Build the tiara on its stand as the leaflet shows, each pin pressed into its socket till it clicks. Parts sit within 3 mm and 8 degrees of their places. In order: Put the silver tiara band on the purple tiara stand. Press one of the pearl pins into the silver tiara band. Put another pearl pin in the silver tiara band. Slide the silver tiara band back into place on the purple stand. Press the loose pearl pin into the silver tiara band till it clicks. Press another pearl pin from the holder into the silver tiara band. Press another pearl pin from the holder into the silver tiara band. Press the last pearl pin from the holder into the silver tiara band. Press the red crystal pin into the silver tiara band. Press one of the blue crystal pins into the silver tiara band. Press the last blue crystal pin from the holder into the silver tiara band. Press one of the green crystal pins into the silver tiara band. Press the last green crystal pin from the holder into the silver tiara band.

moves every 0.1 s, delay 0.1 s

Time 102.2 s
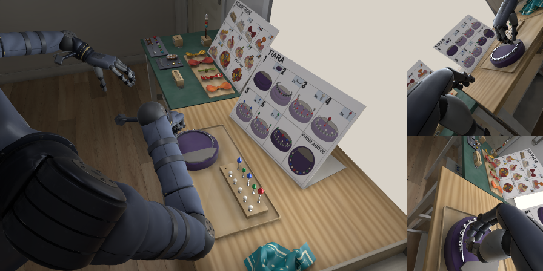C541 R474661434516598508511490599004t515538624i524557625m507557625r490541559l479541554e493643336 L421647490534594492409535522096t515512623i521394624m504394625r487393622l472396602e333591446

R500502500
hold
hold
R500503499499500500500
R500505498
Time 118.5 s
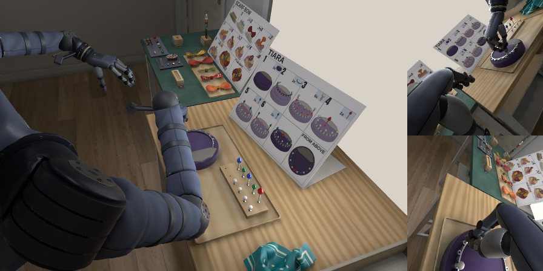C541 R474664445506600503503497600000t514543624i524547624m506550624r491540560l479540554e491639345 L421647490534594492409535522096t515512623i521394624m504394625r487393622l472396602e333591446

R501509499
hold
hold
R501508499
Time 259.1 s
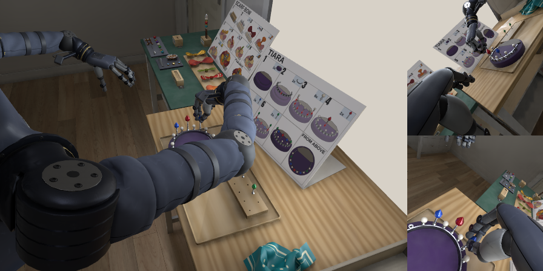C541 R497658457481598503447488584000t516540624i524553625m506555625r490542559l479541553e513605359 L421647490534594492409535522096t515512623i521394624m504394625r487393622l472396602e333591446

Rt500501500i500499500m500499500l500500499
R501500499500500499500t500499500i500501500m500501500r500500501l500500501
R500497500500500492500t500497500i500503500m500502500r500500501l500500501
R499495501500501487500t500496500i500504500m500504500
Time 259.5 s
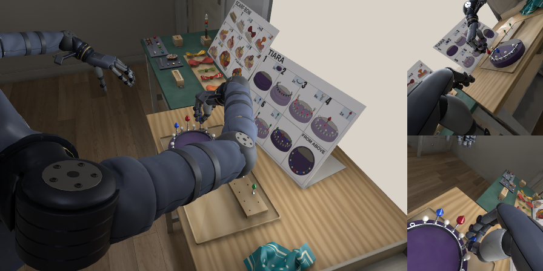C541 R498659456483599503447489584001t516539624i524554625m506556625r490542559l479541553e514605358 L421647490534594492409535522096t515512623i521394624m504394625r487393622l472396602e333591446

R498495501500501490500t500495500i500505500m500505500
Rt499494500i500507500m500506500r500500502l500500502
Rm500504500r500500503
Rt499504500i499496500m500496500r500499506l500498506
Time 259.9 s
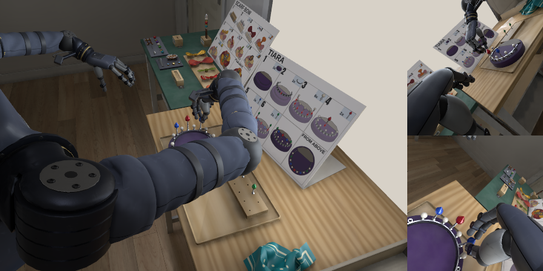C541 R498657456495600503447495585014t516533624i524560625m506562625r490541560l478541555e516602358 L421647490534594492409535522096t515512623i521394624m504394625r487393622l472396602e333591446

Rt500504500i499496500m500496500
Rt500504500i500495500m500495500
Rt500503500i500495500m500495500
hold
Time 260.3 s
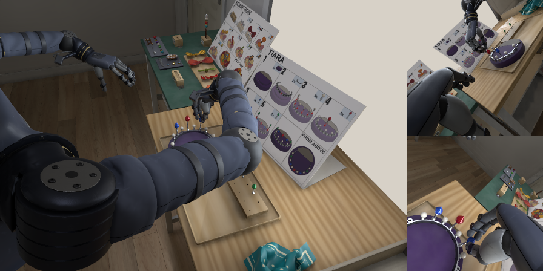C541 R498657457495600503447495585007t515535624i524557625m506558625r490540566l478539560e516602358 L421647490534594492409535522096t515512623i521394624m504394625r487393622l472396602e333591446

Rt500499500i500494500m500501500
Rt500504499i499499499m500499499l501500499
Rt501508497i499498498m500497498r500500498l501500498
Rt501509497r500500497l501500497
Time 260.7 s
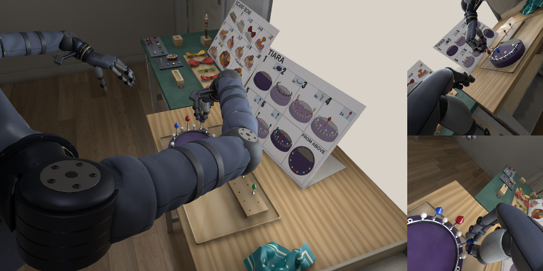C541 R498657457495600503447495585005t515535624i524553626m506557625r490541566l479539559e516602358 L421647490534594492409535522096t515512623i521394624m504394625r487393622l472396602e333591446

Rt501508498i500497499m500496499
R499501500r500500497l500500497
R498501500i499497499m500495498r500500497
R498503500t501506498l500500498
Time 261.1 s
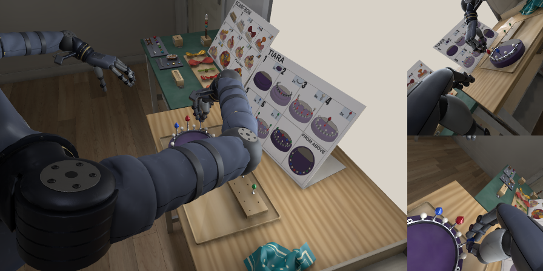C541 R497657457495600503447495585003t515537624i524554625m506557626r490540562l479539556e516602358 L421647490534594492409535522096t515512623i521394624m504394625r487393622l472396602e333591446

R499505500r500501498l500501499
R500506500
R501507499
R501507499
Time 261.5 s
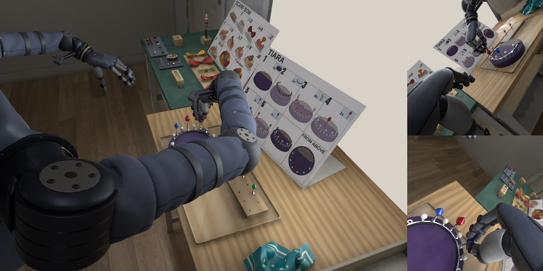C541 R497658457495600503447495585003t515537624i524554625m506557625r490541560l479540554e515602358 L421647490534594492409535522096t515512623i521394624m504394625r487393622l472396602e333591446

R501508499
R500509499
R500509499
hold
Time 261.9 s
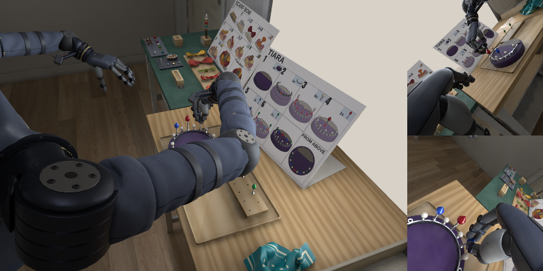C541 R497659457495600503447495585003t515537624i524554625m506557625r490541560l479540554e515603358 L421647490534594492409535522096t515512623i521394624m504394625r487393622l472396602e333591446

hold
R500504499t500505499i500499500m500496499
R500503500t500502500m500499500
R501500500t500498500i500501500m500501500
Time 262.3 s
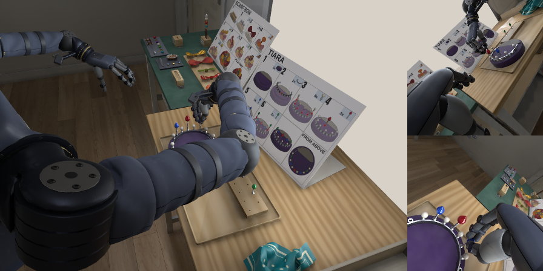C541 R497659457495600503447495585000t515539623i524553625m506556625r490541559l479540554e515603358 L421647490534594492409535522096t515512623i521394624m504394625r487393622l472396602e333591446

R500495500t500495500i500503500m500504500
R500490500t500494500i500506500m500506500
R501486498i500507500m500504500r500499503l500499502
R508487489500499499500t500496501i500507501m500504500r500500502
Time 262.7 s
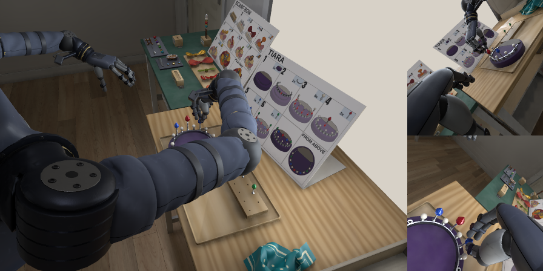C541 R497657457495600503447495585010t515534624i524557625m506561625r490541559l479540555e516602358 L421647490534594492409535522096t515512623i521394624m504394625r487393622l472396602e333591446

R516492477501497499500r500499505l500499504e520495479
R524497466501496499500
R528500460501495499500i500501500r500499504
R529502458501495499500r500500502l500500501
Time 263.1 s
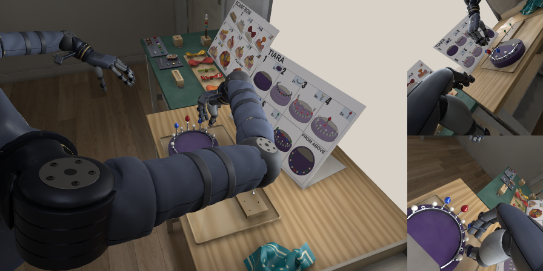C541 R505654445497600504443495582017t515531624i524563626m506563625r490540565l479539559e523601349 L421647490534594492409535522096t515512623i521394624m504394625r487393622l472396602e333590446

R528503458500495499500
R528504458500495498500e518500462
R529505459501495498500
R529505459501495499500
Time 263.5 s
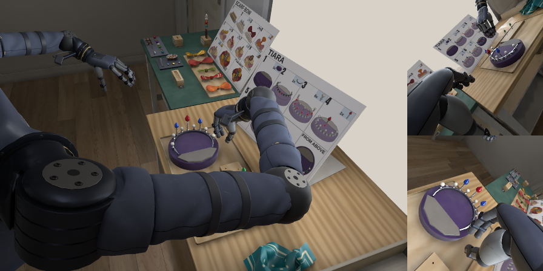C541 R517655427499600505437496578018t515531624i524563626m506563625r490540566l479539559e532602331 L421647490534594492409535522096t515512623i521394624m504394625r487393622l472396602e333591446

R527506461500496499500
R522507467500497499500
R517507475500497499500e504498480
R511507484
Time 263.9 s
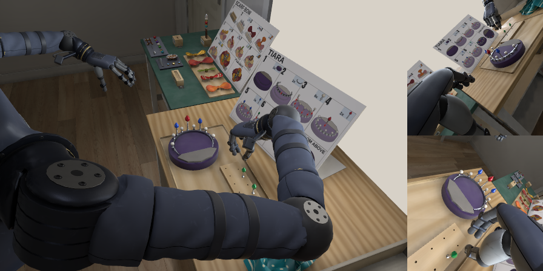C541 R528658411501600506433496574018t515531625i524563626m506563625r490540566l479539559e536603316 L421647490534594492409535522096t515512623i521394624m504394625r487393622l472396602e333591446

R507507491500498499500
R503505495500499500500
hold
hold
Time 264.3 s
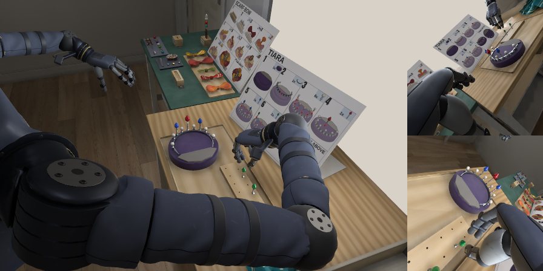C541 R531660407501600506431496572018t515531625i524563626m506563625r490540566l479539559e537603312 L421647490534594492409535522096t515512623i521394624m504394625r487393622l472396602e333591446

hold
R500506501
R500512501
R500516500
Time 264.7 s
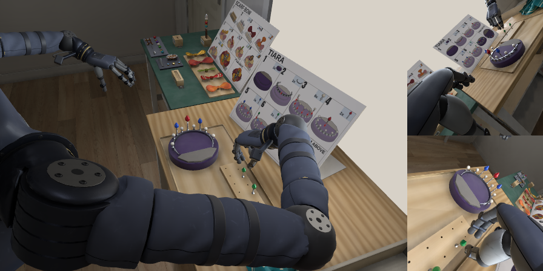C541 R531662408501600506431496573018t515531625i524563626m506563625r490540566l479539559e536603312 L421647490534594492409535522096t515512623i521394624m504394625r487393622l472396602e333591446

R500516500
R499514500
R500509500
R500504500
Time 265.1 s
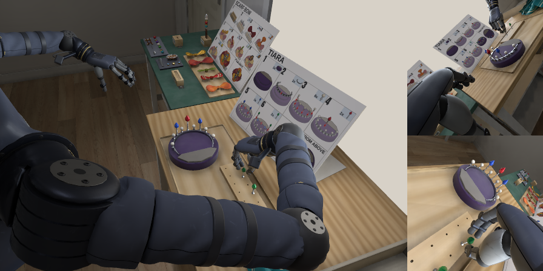C541 R531668408501600506431496573018t515531625i524563626m506563625r490540566l479539559e535606313 L421647490534594492409535522096t515512623i521394624m504394625r487393622l472396602e333591446

hold
hold
Rt500505500i500494500m500495500
hold
Rt500505500i500494500m500495500
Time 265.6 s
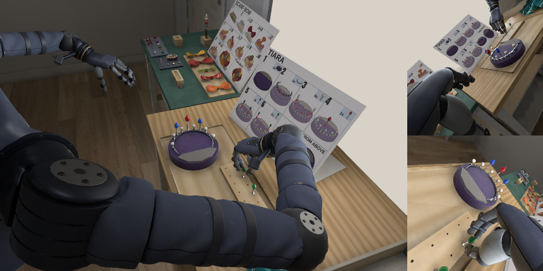C541 R531669408501600506431496573013t515533625i524560626m506561625r490540566l479539559e535607314 L421647490534594492409535522096t515512623i521394624m504394625r487393622l472396602e333591446

Rt500503499i500498499m500499499
Rt500507498i499496499m500497499r500500498l500500499
Rt500507498r500500497l500500497
Rt500505499r500500497
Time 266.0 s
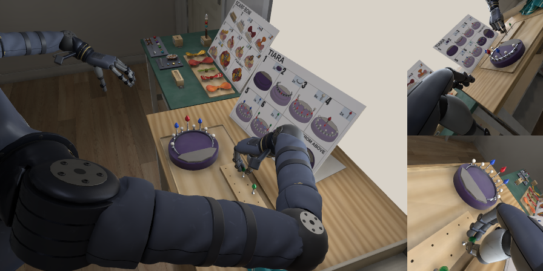C541 R531669408501600506431496573006t515536624i523557626m506558625r490540565l479539559e535607314 L421647490534594492409535522096t515512623i521394624m504394625r487393622l472396602e333591446

Rm500497499r500500497l501500497
Rr500500497l501501498
Rt501506498r500500497l500501498
Rl500501498
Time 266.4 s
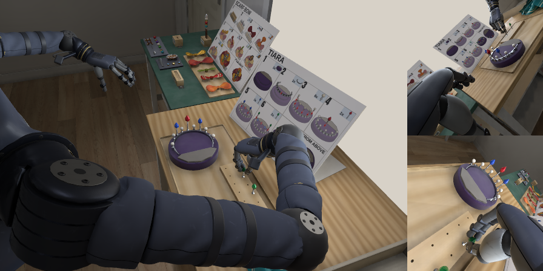C541 R531669408501600506431496573006t515536624i523556626m507558625r490540561l479539555e535607314 L421647490534594492409535522096t515512623i521394624m504394625r487393622l472396602e333591446

R500496500i500497499r500501498
R499489500r500501498l500501499
R492484504m499497498l500501499
R479482511500499500500r500501498
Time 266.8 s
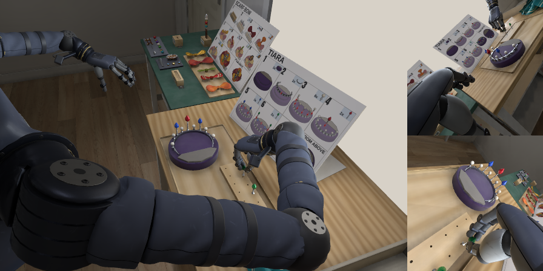C541 R530666408501600506431496573005t515537624i524556626m507558625r490541559l479541553e535606313 L421647490534594492409535522096t515512623i521394624m504394625r487393622l472396602e333591446

R466483518499498500500e501493515
R457486523499498500500t500506498i499496498m500497499r500501499l500500499
R454488526500498500500
R453491527500498501500
